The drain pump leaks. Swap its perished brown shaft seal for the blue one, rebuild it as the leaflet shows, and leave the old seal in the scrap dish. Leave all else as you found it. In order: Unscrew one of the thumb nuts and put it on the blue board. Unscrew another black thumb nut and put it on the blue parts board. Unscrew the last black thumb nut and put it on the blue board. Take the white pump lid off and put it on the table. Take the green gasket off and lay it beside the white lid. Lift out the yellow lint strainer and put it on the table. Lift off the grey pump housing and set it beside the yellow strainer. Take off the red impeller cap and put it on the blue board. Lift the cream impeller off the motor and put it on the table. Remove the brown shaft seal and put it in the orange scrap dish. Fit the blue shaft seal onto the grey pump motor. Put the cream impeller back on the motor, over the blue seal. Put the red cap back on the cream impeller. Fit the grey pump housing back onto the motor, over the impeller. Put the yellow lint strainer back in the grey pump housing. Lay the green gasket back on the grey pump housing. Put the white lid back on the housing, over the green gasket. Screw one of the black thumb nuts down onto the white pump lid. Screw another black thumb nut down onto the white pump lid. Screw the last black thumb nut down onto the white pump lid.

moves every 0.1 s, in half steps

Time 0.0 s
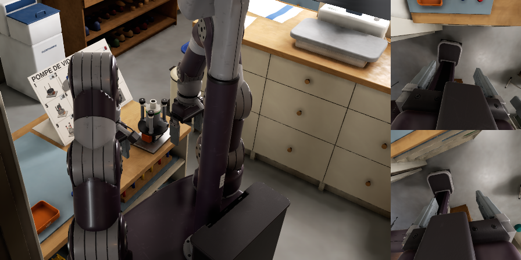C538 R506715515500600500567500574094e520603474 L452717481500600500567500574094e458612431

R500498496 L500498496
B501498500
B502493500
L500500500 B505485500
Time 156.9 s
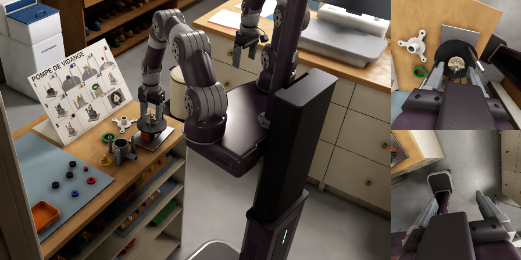C538 R562715636500600500567500574094e576603594 L472765603500600499589499454056e488648569

L500522498
L500508498
hold
hold
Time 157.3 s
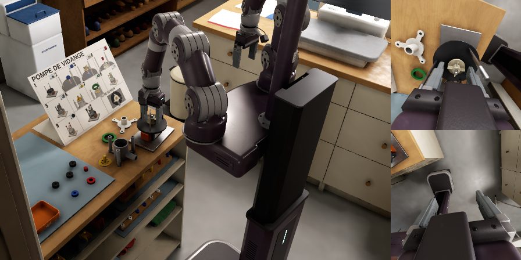C538 R562715636500600500567500574094e576603594 L472767603500600500589500454056e488650570

L500498498500498500460
L500498498500498500460
L500498498502500500460
L500498498502500500490
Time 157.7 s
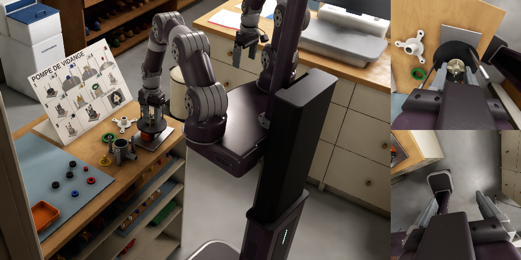C538 R562715636500600500567500574094e576603594 L472767603500600500589500454042e488650570

L500498498500500500490
L500498498500500500490
hold
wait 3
L500482500
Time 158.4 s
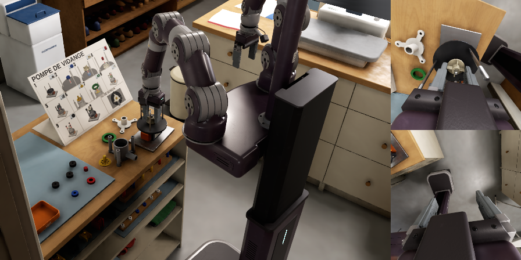C538 R562715636500600500567500574094e576603594 L472767603500600500589500454042e488650570

L500464500
L496438500
L494418499
L494408499
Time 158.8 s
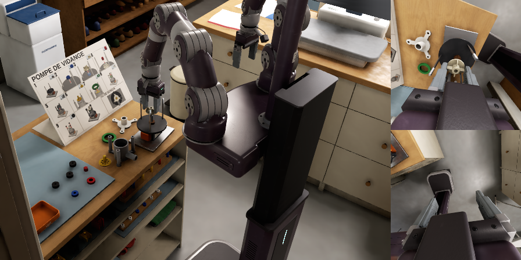C538 R562715636500600500567500574094e576603594 L471753603500600501589501454042e489641566

L500414496
L502434498
L502458498
L502480498
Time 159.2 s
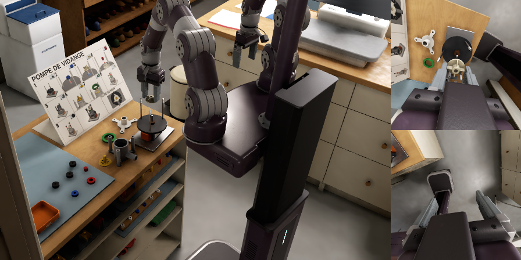C538 R562715636500600500567500574094e576603594 L471741603500600501589500454042e492632562

hold
hold
hold
L485494488500498500500
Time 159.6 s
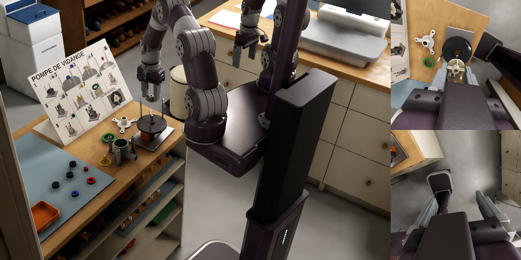C538 R561715636500600500567500574094e576603594 L471741603500600500589500454042e492632562

L464494478500496500500
L438504465500494500500
L419518454500490500500
L409530451500488500500
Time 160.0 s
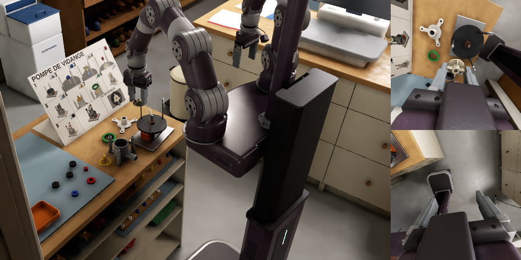C538 R562715636500600500567500574094e576603594 L457743596501600500591499460042e484633559

L409538451500488502500
L411544453500490502500
L413546454500490502500
L411550451500488502500
